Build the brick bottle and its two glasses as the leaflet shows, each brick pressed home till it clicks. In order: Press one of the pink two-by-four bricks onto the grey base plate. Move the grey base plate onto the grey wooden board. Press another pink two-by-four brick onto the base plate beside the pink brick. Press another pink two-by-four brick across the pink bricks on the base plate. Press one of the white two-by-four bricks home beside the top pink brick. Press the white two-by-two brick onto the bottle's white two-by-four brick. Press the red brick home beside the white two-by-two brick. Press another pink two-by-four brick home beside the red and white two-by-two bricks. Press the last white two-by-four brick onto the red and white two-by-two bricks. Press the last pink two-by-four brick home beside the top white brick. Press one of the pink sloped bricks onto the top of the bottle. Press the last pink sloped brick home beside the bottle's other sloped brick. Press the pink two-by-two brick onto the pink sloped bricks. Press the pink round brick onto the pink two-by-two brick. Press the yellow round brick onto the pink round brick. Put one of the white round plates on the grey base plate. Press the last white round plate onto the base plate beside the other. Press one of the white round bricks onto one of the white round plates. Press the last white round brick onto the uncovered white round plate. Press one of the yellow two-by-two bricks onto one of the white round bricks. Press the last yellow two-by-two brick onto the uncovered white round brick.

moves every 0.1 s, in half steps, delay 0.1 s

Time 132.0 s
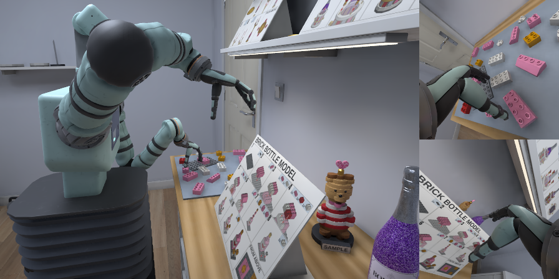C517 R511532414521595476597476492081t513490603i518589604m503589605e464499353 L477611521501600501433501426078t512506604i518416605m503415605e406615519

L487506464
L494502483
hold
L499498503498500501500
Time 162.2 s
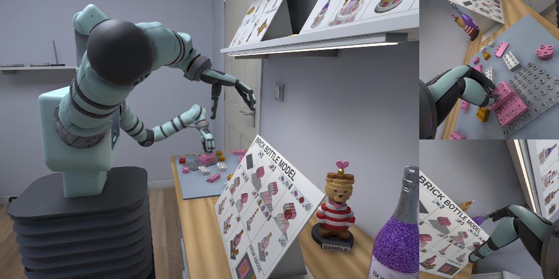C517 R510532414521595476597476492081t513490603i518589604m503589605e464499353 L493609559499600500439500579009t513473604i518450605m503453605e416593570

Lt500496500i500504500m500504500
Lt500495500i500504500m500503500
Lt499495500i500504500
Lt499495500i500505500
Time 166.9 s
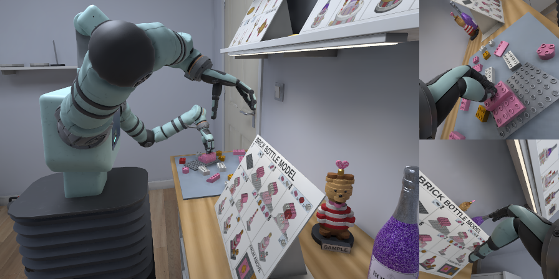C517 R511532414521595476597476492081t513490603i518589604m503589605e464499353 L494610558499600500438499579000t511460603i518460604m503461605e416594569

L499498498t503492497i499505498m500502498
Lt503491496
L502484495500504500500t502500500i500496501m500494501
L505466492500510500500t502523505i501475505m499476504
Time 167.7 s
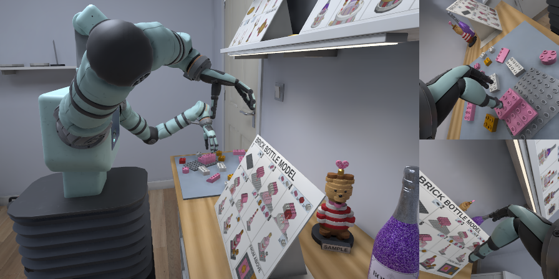C517 R510532414521595476597476492081t513490603i518589604m503589605e464499353 L497604554499600500449499586055t512494607i519426607m502427607e423590570

L534498460499530498500i500495499
L533502461499528498500
L530512464499528498500t500501500
L525522470502528499500
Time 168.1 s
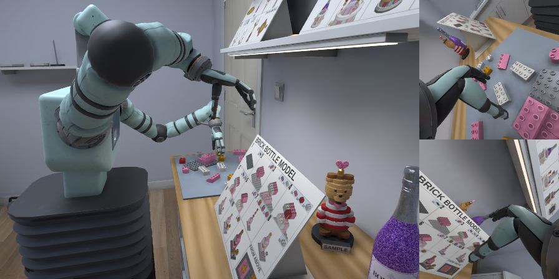C517 R511532414521595476597476492081t513490603i518589604m503589605e464499353 L507605544500600500472500596077t513506604i518416606m503416605e437586564

L515530482502518499500
L506532494e509514473
L499522498
hold
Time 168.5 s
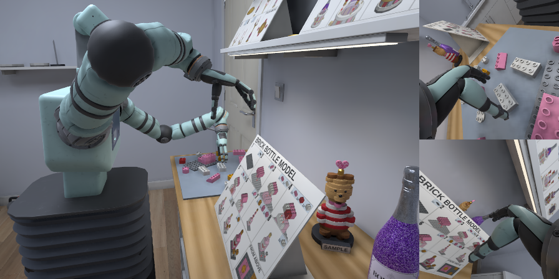C517 R511532414521595476597476492081t513490603i518589604m503589605e464499353 L510612541499600500483500598078t513506604i518416605m503415605e440588560

hold
hold
hold
hold
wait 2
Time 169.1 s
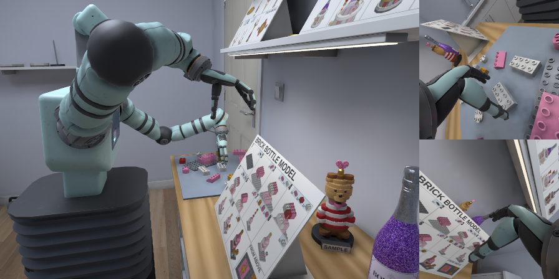C517 R511532414521595476597476492081t513490603i518589604m503589605e464499353 L510612541500600500482499598078t513506604i518416605m503415605e440588560

hold
L497508499
L496520499500502500500
L496528499
L495532498
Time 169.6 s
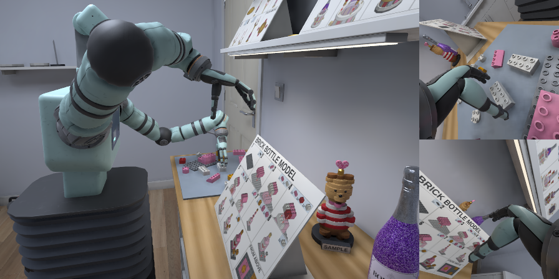C517 R511532414521595476597476492081t513490603i518589604m503589605e464499353 L510617541500600500483500599078t513506604i518416605m503415605e439589558

L497526497
L497516497
hold
L497500499
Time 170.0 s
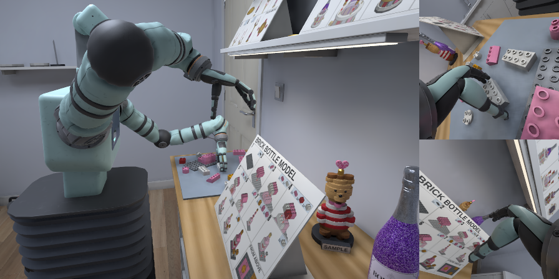C517 R511532414521595476597476492081t513490603i518589604m503589605e464499353 L509621541500600500483500599078t513506604i518416605m503415605e438591557

hold
hold
Lt500497500i500502500m501503500
Lt500491500i500508500m501508500
Lt500496501i500502500m500501500
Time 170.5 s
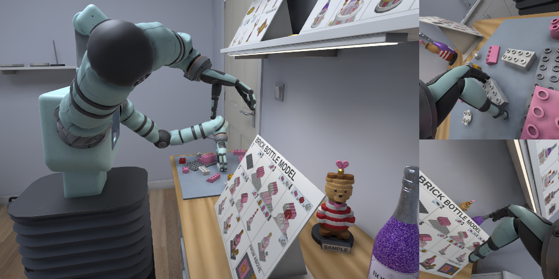C517 R511532414521595476597476492081t513490603i518589604m503589605e464499353 L509621541500600500483499599071t513502605i518419606m504419605e438591557

Lt500482501i500511501m500506500
Lt500497500i500502500
Lt500501499i500502499
Lt500502499i500501499m500503500
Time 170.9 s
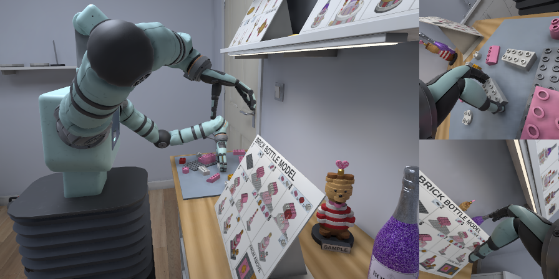C517 R510532414521595476597476492081t513490603i518589604m503589605e464499353 L509621541500600500483499599061t513497605i518424606m504423605e438591557

Lt500498500i500501500
Lt501479499i499513500m500508499
Lt500499500i500502500m500502500
Lt500493500i500505500m500503500
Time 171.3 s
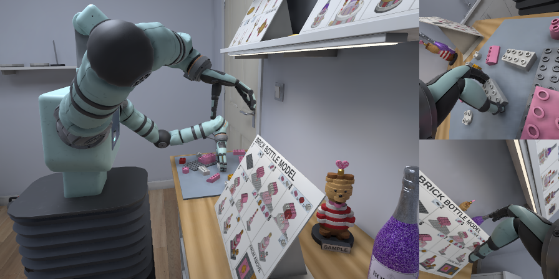C517 R510532414521595476597476492081t513490603i518589604m503589605e464499353 L509621541500600500483500599057t513495605i518426605m504425605e438591557

Lt501481498i500513499m500508499
Li500514499
L498498501t500485499i500510500m500506500
Lt500489499i500508500
Lt500492500i500506500m500504500
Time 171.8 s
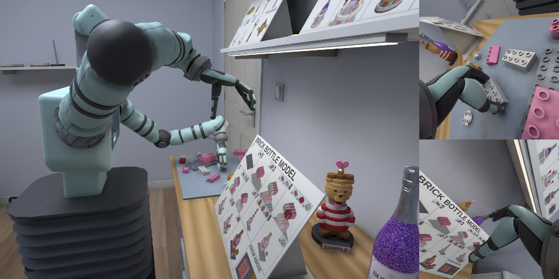C517 R510532414521595476597476492081t513490603i518589604m503589605e464499353 L509621541500600500483500599054t513494605i518428605m504427605e438591557

L498496501t500494500i500505500
L496476501t500495500i500504500m500503500
L496452501500498500500t500496500i500502500
L497450499500486500500t500497500m500501500
L497464499498472501500t500498500e489506504
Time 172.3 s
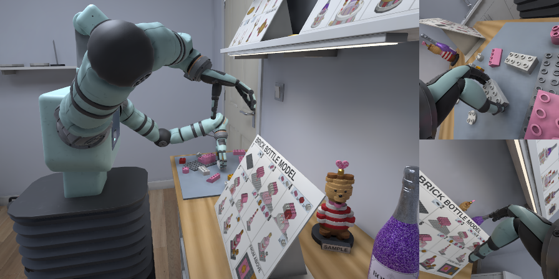C517 R511532414521595476597476493081t513490603i518589604m503589605e464499353 L509615541500600501481499598054t513494605i518428605m504428605e438589560

L498472501497466499500i500501500
L498474501499466498500t500498500
L497474503500466500500
L497474503498468501500t500498500
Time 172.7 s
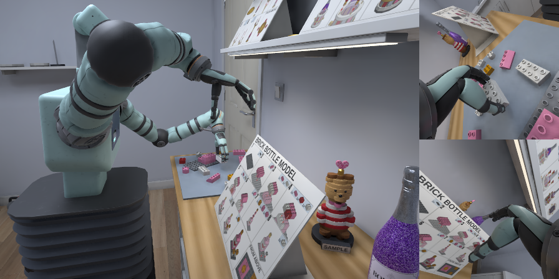C517 R510532414521595476597476492081t513490603i518589604m503589605e464499353 L509609541500600500457500590055t513495605i518428605m504428605e434591561

L495474504498468501500
L493474505500466500500
L490474508500466500500e484508504
L489476510500466500500
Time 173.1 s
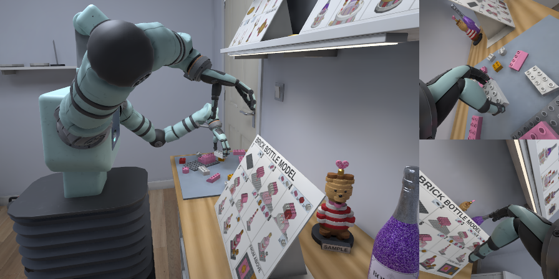C517 R511532414521595476597476492081t513490603i518589604m503589605e464499353 L508604542500600500435500576055t513495605i518428605m504428605e430592563

L489480510500466500500
L486482514500468500500
L485484516500468500500
L483490519500466500500e480508503
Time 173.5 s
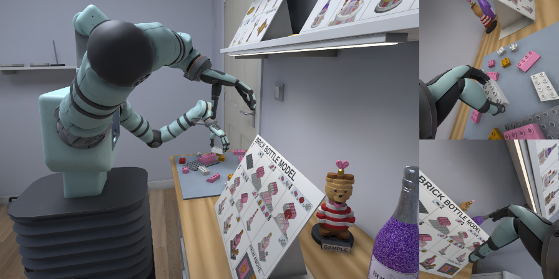C517 R511532414521595476597476492081t513490603i518589604m503589605e464499353 L506600545500600500418500557055t513495605i518428605m504428605e426593565

L483492517500466500500
L482492515500468500500
L483492517500468500500
L483496519500466500500
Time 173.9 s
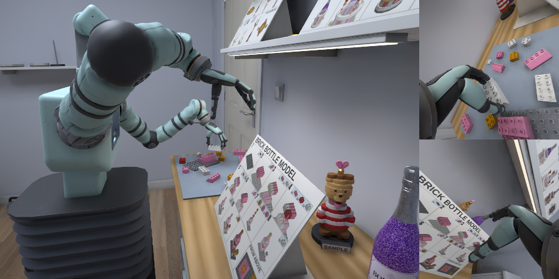C517 R510532414521595476597476492081t513490603i518589604m503589605e464499353 L503599548500600500407500538055t513495605i518428605m504428605e422594566

L483496519500466500500e484508497
L483496519500466500500
L483498519500466500500
L483500517500468500500
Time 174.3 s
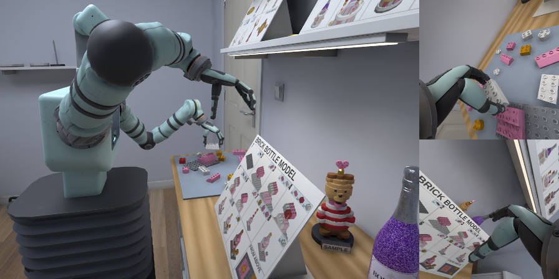C517 R510532414521595476597476492081t513490603i518589604m503589605e464499353 L500598552500600499401500512055t513495605i518428605m504428605e418596566

L483498517500468500500
L483498517501466502500e492508495
L483500517500466500500
L483500517500466500500
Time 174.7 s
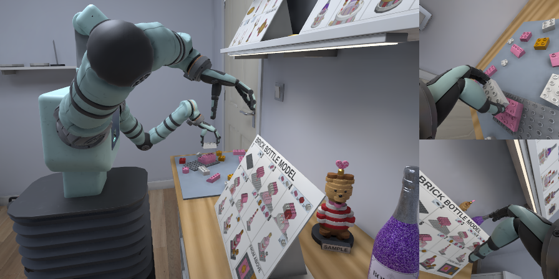C517 R510532414521595476597476492081t513490603i518589604m503589605e464499353 L496599557500600499401500483055t513495605i518428605m504428605e414598565

L483500517500466500500
L483502519501466502500
L483502517501468502500
L482502515502468499500
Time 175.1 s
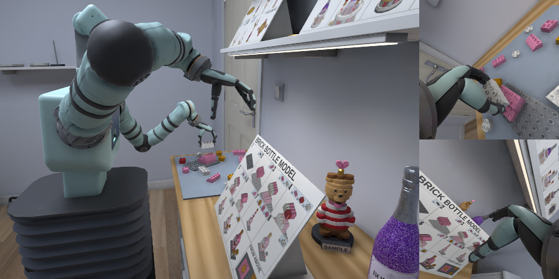C517 R510532414521595476597476492081t513490603i518589604m503589605e464499353 L493600561500600499409499458055t513495605i518428605m504428605e412599564

L483510517502468499500
L481518519500472500500
L486528516500484500500
L492534507
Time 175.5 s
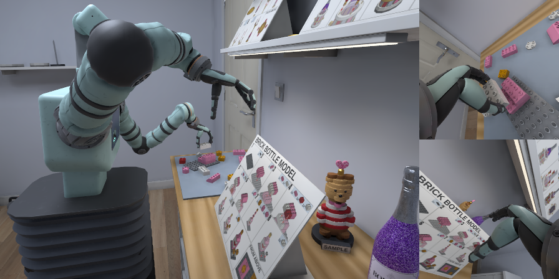C517 R511532414521595476597476492081t513490603i518589604m503589605e464499353 L489603565501600499420500440055t513495605i518428605m504428605e409601562

L494522502
L498506501
hold
hold
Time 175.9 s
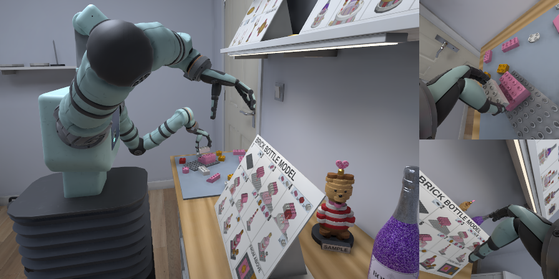C517 R510532414521595476597476492081t513490603i518589604m503589605e464499353 L489608566501600499421500439055t513495605i518428605m504428605e407602562

hold
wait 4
L503498497503496501500
L509500495505492502500
L507508495
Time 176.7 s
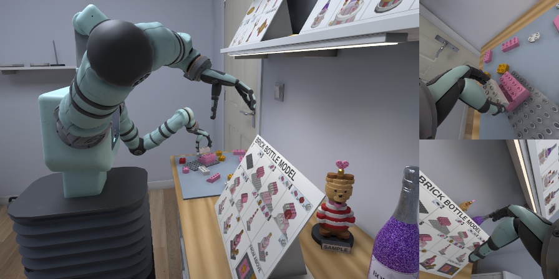C517 R510532414521595476597476492081t513490603i518589604m503589605e464499353 L490608565500600501422500438055t513495605i518428605m504428605e409602561

L503518497
L499518498
L497514499
hold
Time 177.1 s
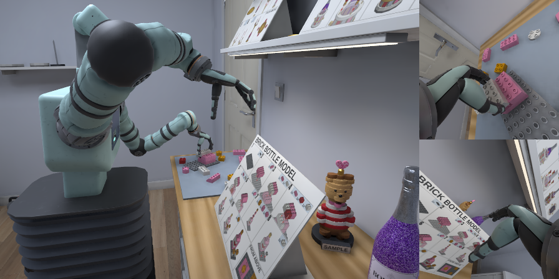C517 R511532414521595476597476492081t513490603i518589604m503589605e464499353 L491612565499600502423501436055t513495605i518428605m504428605e407603561

hold
L499498498
hold
hold
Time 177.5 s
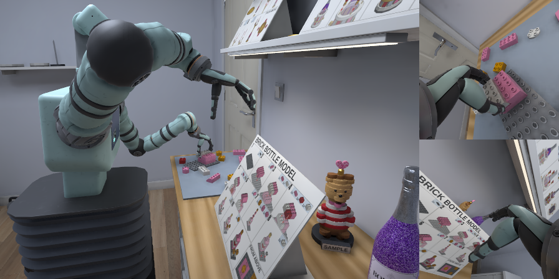C517 R511532414521595476597476492081t513490603i518589604m503589605e464499353 L491612565499600502423501436055t513495605i518428605m504428605e407603561

hold
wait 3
L499498503498500501500
L499500503497500499500
hold
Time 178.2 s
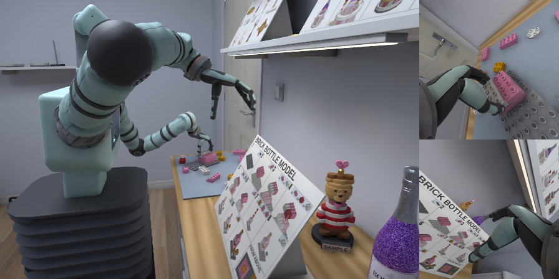C517 R510532414521595476597476492081t513490603i518589604m503589605e464499353 L491613565499600501423500436055t513495605i518428605m504428605e407603561

L498500501
L498500501
L498500501
L498502501
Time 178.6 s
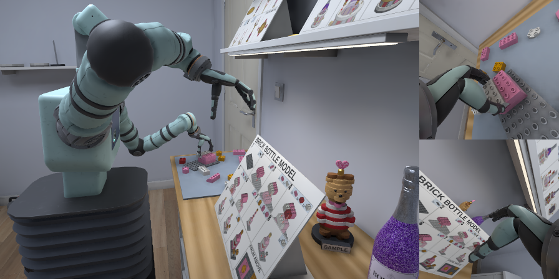C517 R510532414521595476597476492081t513490603i518589604m503589605e464499353 L491613565500600500423500436055t513495605i518428605m504428605e406603561

L497502499
hold
hold
hold
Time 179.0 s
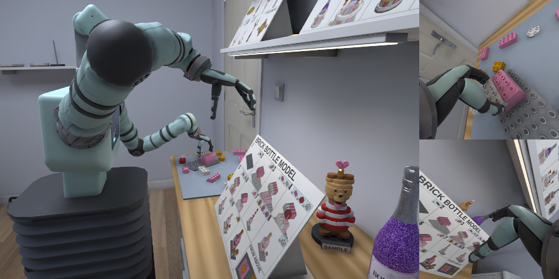C517 R510532414521595476597476492081t513490603i518589604m503589605e464499353 L491614565500600500423500436055t513495605i518428605m504428605e406603561

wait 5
Lt500499500i500501500m500501500
L498494501t500499500i500501500m500501500
L498486501t500501500i500499500m500499500
L498480501t500502500i500498500m500498500
L499482498t500502500i500497500m500497500
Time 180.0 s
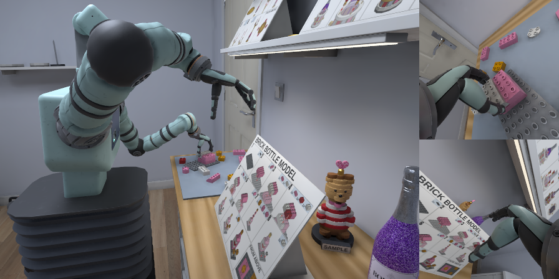C517 R511532414521595476597476492081t513490603i518589604m503589605e464499353 L491612565500600500423500436057t513496605i518427605m504427605e407603561

L499484498t500503500i500497500m500497500
L497484499498500501500t500507500i500492500m500492500
L497486499t500506500
hold
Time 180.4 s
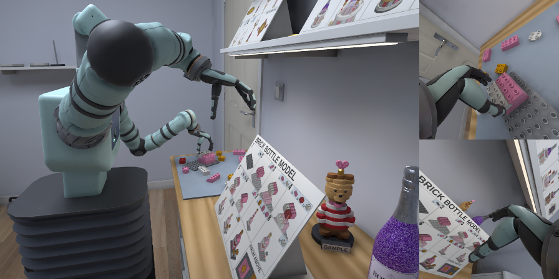C517 R511532414521595476597476492081t513490603i518589604m503589605e464499353 L491609565500600500423499437069t512502605i518421606m503421605e409602560

Lm500498500
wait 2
Lt500494500i500505500m500506500
Lt500489500i500511500m500511500
Lt500489500i500511500m500512500
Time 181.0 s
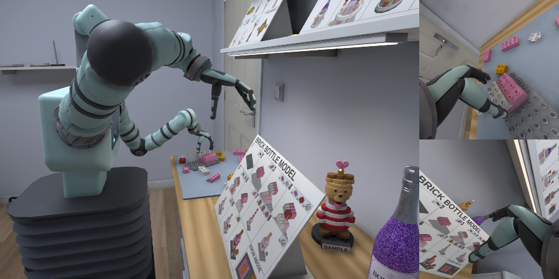C517 R510532414521595476597476492081t513490603i518589604m503589605e464499353 L491609565500600500423499436067t513501605i518421606m503421605e409602560

Lt500489500i500511500m500512500
Lt500489500i500512500m500512500
Lt500490500i500512500m500512500
Lt500490500m500506500
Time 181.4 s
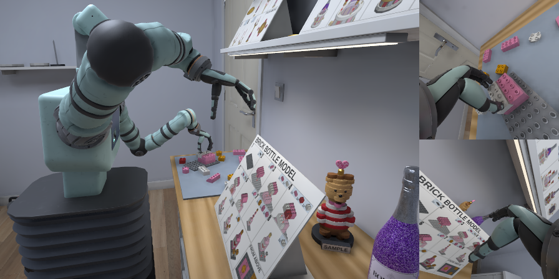C517 R510532414521595476597476492081t513490603i518589604m503589605e464499353 L491609565500600500423499436038t513487605i518436606m503436606e409602560

Lt500491500i500506500m500506500
Lt500496499i499505499m500503499
Lt502484495i499513496m500509497
Lt500497499i500503499m500502499
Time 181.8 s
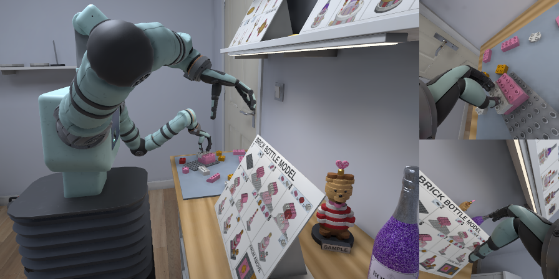C517 R511532414521595476597476492081t513490603i518589604m503589605e464499353 L491609565500600500423499436021t513478604i518445605m504444605e409602560

Lt501488497i500506498m500503499
Lt499506502i500494502m500497501
hold
Lm500498501
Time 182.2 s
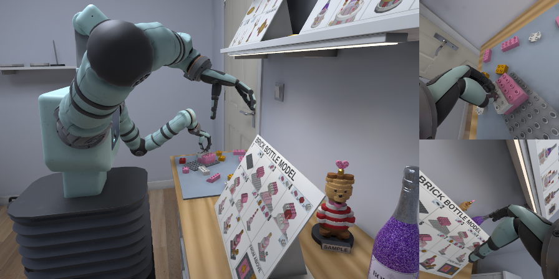C517 R510532414521595476597476492081t513490603i518589604m503589605e464499353 L491609565500600500423499436012t513471603i517448604m503446604e409602560

Lm500499501
hold
L500502500
L500506500
